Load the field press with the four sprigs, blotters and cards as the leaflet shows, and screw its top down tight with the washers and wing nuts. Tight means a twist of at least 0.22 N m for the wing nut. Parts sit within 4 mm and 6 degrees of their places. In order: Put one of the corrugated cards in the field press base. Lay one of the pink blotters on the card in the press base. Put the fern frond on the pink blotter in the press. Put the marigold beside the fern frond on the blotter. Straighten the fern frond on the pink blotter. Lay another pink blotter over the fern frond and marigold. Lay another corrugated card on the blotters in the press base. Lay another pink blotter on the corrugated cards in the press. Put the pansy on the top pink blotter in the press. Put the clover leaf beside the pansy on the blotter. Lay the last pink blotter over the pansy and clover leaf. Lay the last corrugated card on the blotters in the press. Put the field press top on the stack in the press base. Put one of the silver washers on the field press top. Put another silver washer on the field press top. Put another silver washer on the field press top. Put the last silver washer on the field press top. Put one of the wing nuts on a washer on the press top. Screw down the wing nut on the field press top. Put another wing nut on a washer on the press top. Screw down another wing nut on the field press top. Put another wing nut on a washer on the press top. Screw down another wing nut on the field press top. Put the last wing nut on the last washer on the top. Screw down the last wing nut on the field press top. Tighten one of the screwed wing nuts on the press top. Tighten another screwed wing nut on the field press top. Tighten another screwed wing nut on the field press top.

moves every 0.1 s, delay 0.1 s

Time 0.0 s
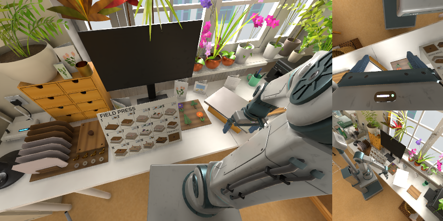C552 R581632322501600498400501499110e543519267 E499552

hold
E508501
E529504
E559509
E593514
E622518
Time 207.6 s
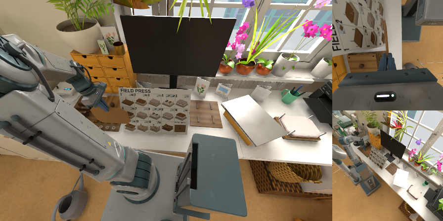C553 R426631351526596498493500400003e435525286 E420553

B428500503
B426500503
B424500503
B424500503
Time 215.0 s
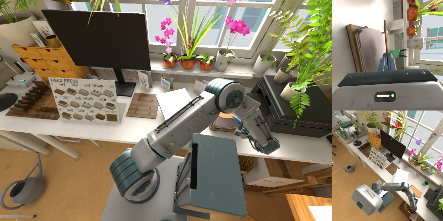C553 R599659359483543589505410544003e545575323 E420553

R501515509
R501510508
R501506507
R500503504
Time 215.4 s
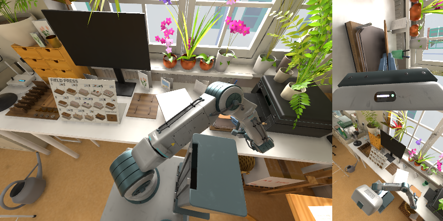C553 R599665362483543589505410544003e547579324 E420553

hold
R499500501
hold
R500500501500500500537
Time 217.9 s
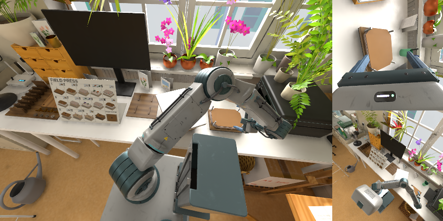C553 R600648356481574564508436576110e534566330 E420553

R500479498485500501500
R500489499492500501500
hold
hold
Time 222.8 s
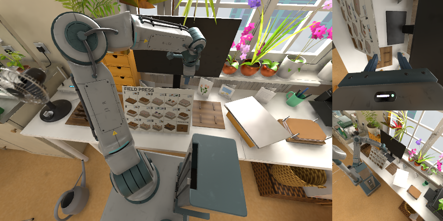C553 R522610391502595530507470595056e452536326 E420553

R436499529498500498500e459514496
R436500530498500498500e462516498
R436504529498500498500e465519500
R436506528497501498500e466521500
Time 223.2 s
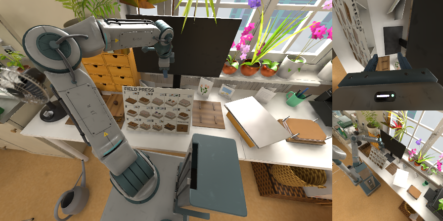C553 R495610404505596527506472596056e434542324 E420553

R436508525497501498500e468523501
R436510524497501498500e470525502
R437516521497501497500e470528503
R437522518496501497500e472530504
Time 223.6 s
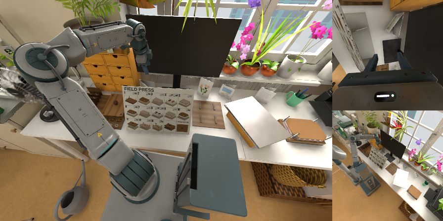C553 R468613414509597523507477597056e420551324 E420553

R439530513495501496500e472532503
R442536508495501496500e473533502
R444540503495501496500e474534499
R445543498495501495500e475535498
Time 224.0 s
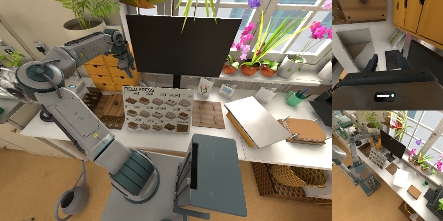C553 R443627419515598516507483598056e409565326 E420553

R449547494494501495500e477537498
R453551492494501495500
R458555489494502495500
R462557486494502494500
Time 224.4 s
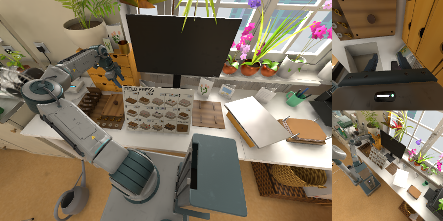C553 R423647416523597507508491599056e399580325 E420553

R466557482494502495500e484540496
R471554481494501495500
R478543485496501496500
R484530491497501497500
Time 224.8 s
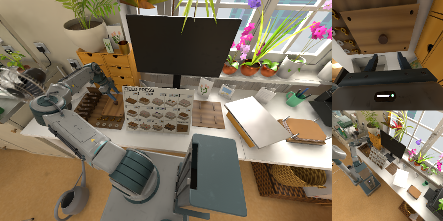C553 R409670409531595498510499599056e393596324 E420553

R492514496
R498505498
hold
hold
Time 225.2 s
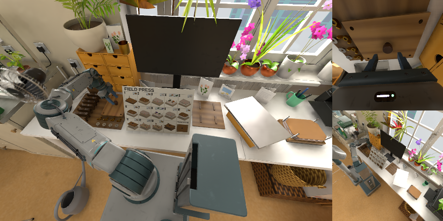C553 R406676408533594496511500599056e392602324 E420553

hold
R499510500
R498520500
R498524500
R499520500
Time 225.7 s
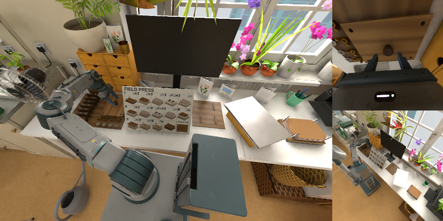C553 R406680408532594496511500599056e392604324 E420553

R499512500
hold
hold
R500499500500500500460
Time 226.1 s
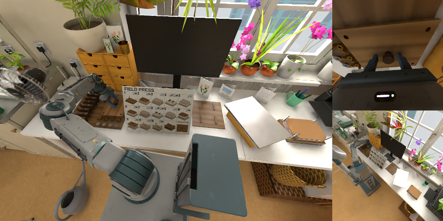C553 R405685408533594496511500599056e392607325 E420553

R500499500500500500460
R500500500500500500461
hold
hold
hold
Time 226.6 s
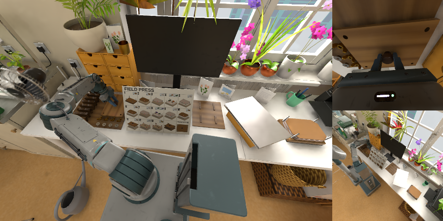C553 R405685408533594496511500599031e392607325 E420553

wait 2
R500487500e499495497
R499473499e498488494
R496457495
R494448491
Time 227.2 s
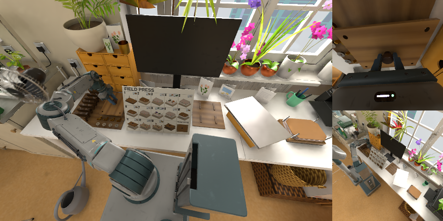C553 R405678407532595496511500599031e391604324 E420553

R493444489
R493445487e498472484
R494446487
R493447487
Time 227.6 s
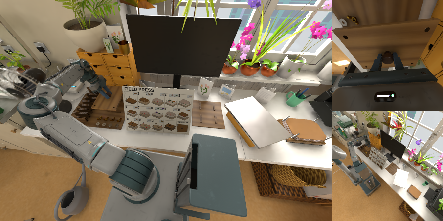C553 R402656402532595496511500599031e390592318 E420553

R493447488
R492448489
R494447489e505477491
R497447488e506477490
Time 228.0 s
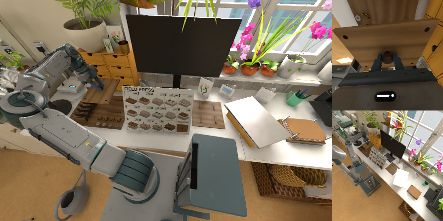C553 R399634398532595496511500599031e392580312 E420553

R508450485e506475486
R520455481e507473482
R532466477500501500500e506474476
R538477476e505477475
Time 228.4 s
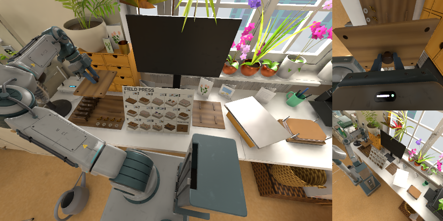C553 R404615391532595496511500599031e394570306 E420553

R535489481e503484480
R527497486e501491487
R514501493
R505500498
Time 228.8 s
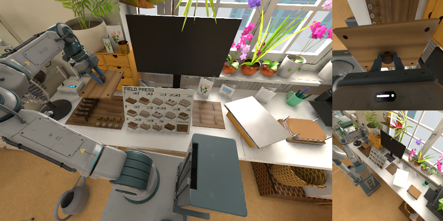C553 R417611383532595496512500599031e396563298 E420553

hold
hold
hold
B495500500
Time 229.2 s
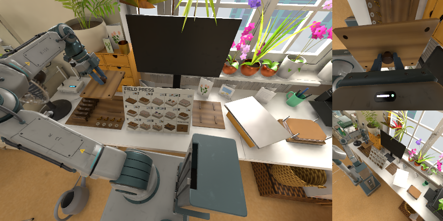C553 R417611383532594496512500599031e396562297 E420553

B487500500
B477500500
B467500500
B458500500
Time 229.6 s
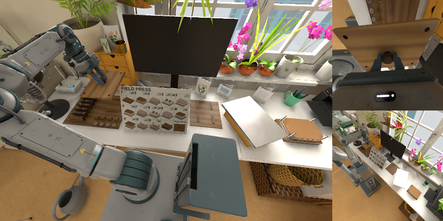C553 R417611383533594496512500599031e394562298 E420553

B450500500
B443500499
B437500499
B433500500
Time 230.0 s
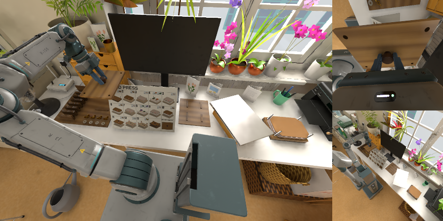C553 R417611383533594496512500599031e393562298 E420553

B430500500
B428500500
B427500500
B428500500
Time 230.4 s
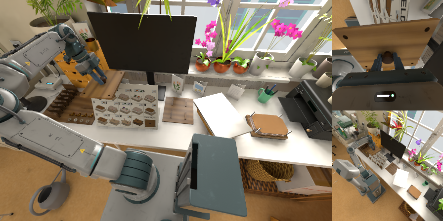C553 R417611383532594496512500599031e392562298 E420553

B431500500
B435500500
B439500500
B445500500
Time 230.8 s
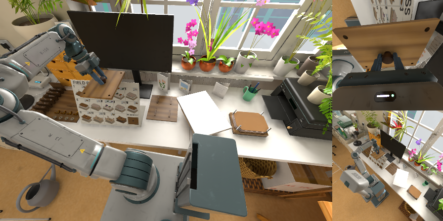C553 R417611383532595496512500599031e395562297 E420553

B452500500
B461500500
B470500500
B480500500
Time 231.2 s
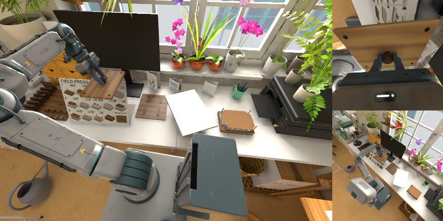C553 R417611383532595496512500599031e394562298 E420553

B489500500
hold
hold
hold
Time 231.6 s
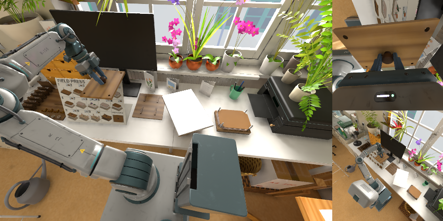C553 R417611383532595496512500599031e396562297 E420553

hold
R502499500
R512497499500496501500
R526495499499492502500
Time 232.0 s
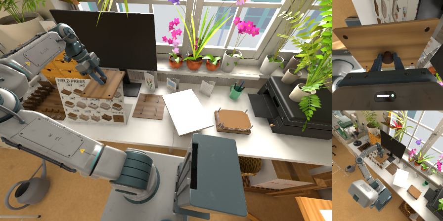C553 R418611383532595496511500599031e396562297 E420553

R544493498499488503500
R557493498499486503500
R563494497499484503500e524472498
R565496497499484502500
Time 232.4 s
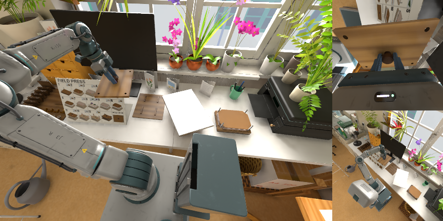C553 R437609383529596500493502600031e402553296 E420553

R564499497499484502500
R565502497499485502500
R566505497500486502500
R565508497500486501500
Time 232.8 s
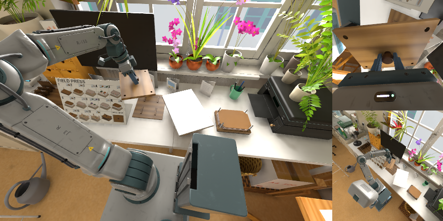C553 R463609381524597505471502596031e414542297 E420553

R565512496500487501500e538480514
R565515495500487501500
R565515495500488501500
R564515495501488501500
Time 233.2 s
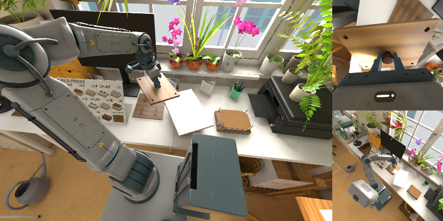C553 R490615379521597509453502588031e431533302 E420553

R564515497501488500500
R564516499501488500500
R563517499501488500500e543500526
R563517497501488500500e542503527
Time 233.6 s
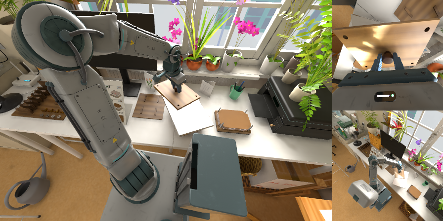C553 R517622378518597514438501579031e450528310 E420553

R563517495501488500500e544506526
R564516495501488500500
R565516497501488500500
R564516498501487499500
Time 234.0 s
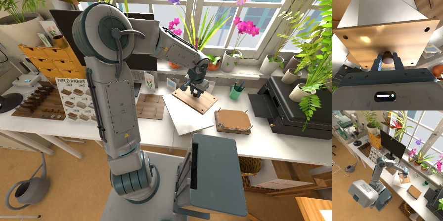C553 R542630376515597517425500566031e468530321 E420553

R564516497502487499500
R563517496502488500500
R563519495502487500500
R561522496502486499500
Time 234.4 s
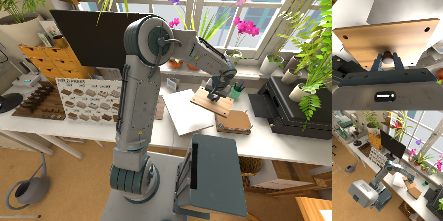C553 R572638374511597522413499549031e495540331 E420553

R559524497503485498500
R557526497503484498500e554534506
R556528497503484498500
R554530497503484498500
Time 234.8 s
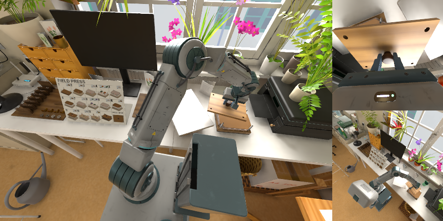C553 R593648373508596527405499531031e512549333 E420553

R548530496504485498500
R538529496503488498500
R523525498502494499500
R508519500
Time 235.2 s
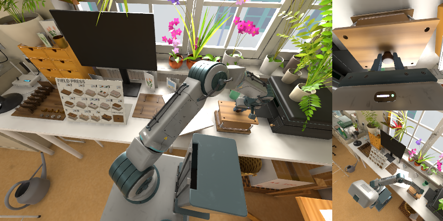C553 R611660371505595531401501512031e532565331 E420553

R501510500
hold
hold
R500499500500499500500
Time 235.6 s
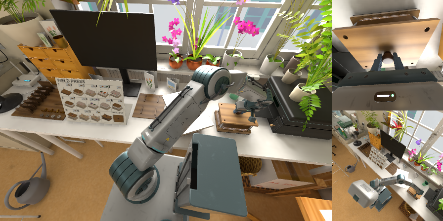C553 R612664371504595532401501512031e535569331 E420553

hold
hold
hold
R500502499501500500500
R501504498
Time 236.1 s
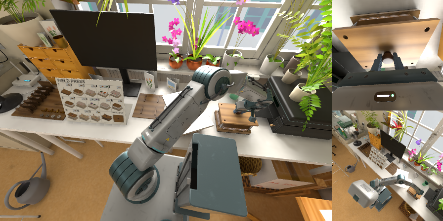C553 R612664371504595532401501511031e535569331 E420553

R501503498
hold
hold
hold
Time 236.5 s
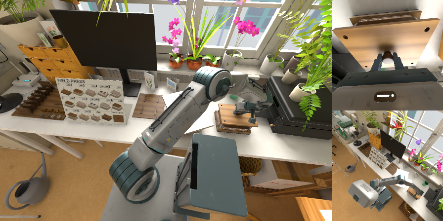C553 R613665371504595532401501511031e536569331 E420553

hold
R499500499
R499502499501501499500
R499504500
R500505500500500500500
R500506499
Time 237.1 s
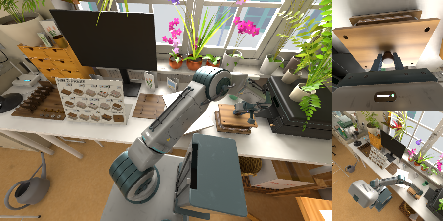C553 R612666371505594533401501512031e536569331 E420553

R501506499
R500503500
hold
hold
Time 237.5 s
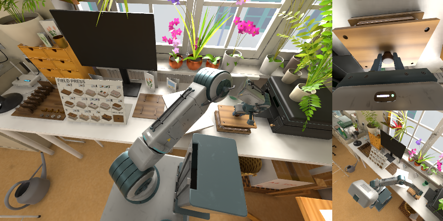C553 R613669370505594533401501511031e537571331 E420553

hold
R500505500
R500510499
R500513500
R500510500
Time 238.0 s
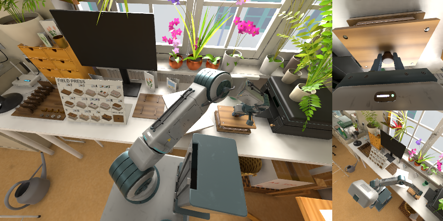C553 R613672370505594533401501511031e538573331 E420553

R500506500
hold
hold
R500500500500500499519
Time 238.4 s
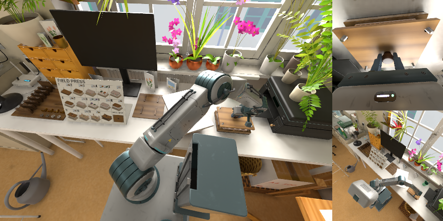C553 R613674371504594533401501511031e538574331 E420553

hold
hold
R500500500500500500500
R499498500
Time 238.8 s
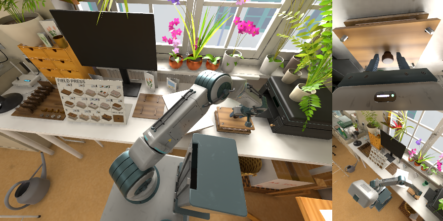C553 R613674371505594533401501511050e538574331 E420553

R499488500
R499477500
R499472500
R499476499
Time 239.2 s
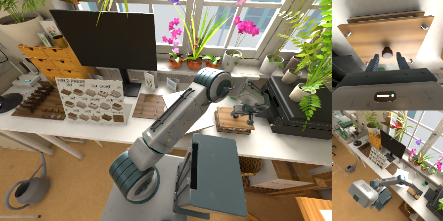C553 R612668371505594533401501512050e537571331 E420553

R500485500
hold
R500499500
hold
hold
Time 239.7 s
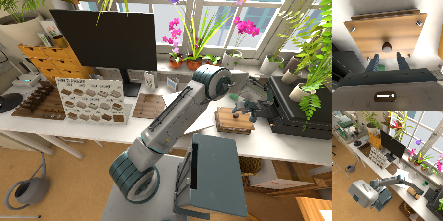C553 R612663370505594533401501511050e535567330 E420553

B504500500
B516500500
B532500500
B546500500
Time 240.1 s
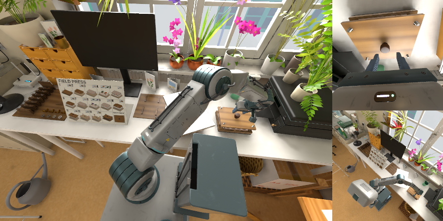C553 R612663370505594533401501511050e535567330 E420553

B554500500
B555500500
B550500500
B539500500
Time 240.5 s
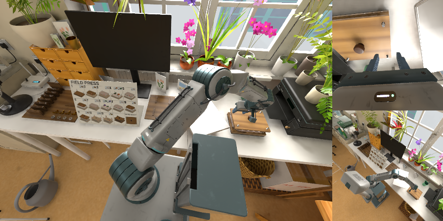C553 R612663370505594533401501511050e538567330 E420553

B524500500
hold
hold
hold
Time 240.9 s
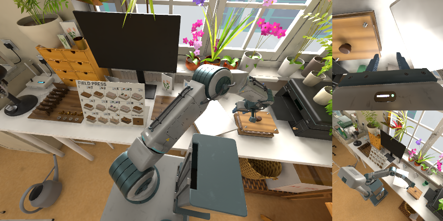C553 R612663370505594533401501512050e535567330 E420553

hold
hold
hold
R493490499
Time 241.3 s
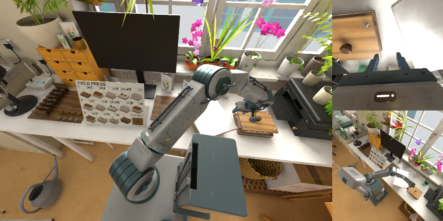C553 R612663370505594533401501512050e535567330 E420553

R482480496499501500486
R462478491497502501500
R443484487495503502500
R432488486494504502500
